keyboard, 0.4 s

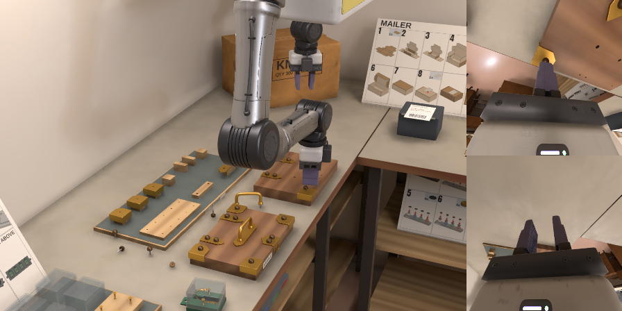R 214 701 1992, 0 100 0, 100 0 4, 30. L 187 783 1510, 0 100 0, 17 0 99, 0. Base. Camera 1648, 0 43 90, 100 1 0

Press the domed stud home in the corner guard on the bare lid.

L> f11
